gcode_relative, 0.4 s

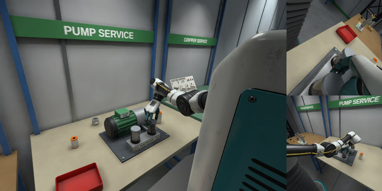R 521 -348 132, 0 0 -100, -14 99 0, 49, tips 17 15 124, 25 78 125, 6 79 125, -10 43 56, -22 42 50. Base. Camera 8 216 593, 69 -64 -35, -67 -74 4

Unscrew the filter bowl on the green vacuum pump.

G91 G1 X0.1 Y-1.5 Z0.7 A0.0 B-0.1 C-3.7 S51.8
M100 (thumb) 2.8 -34.5 7.8
M100 (index) 2.3 19.4 3.0
M100 (middle) -0.3 18.6 4.1
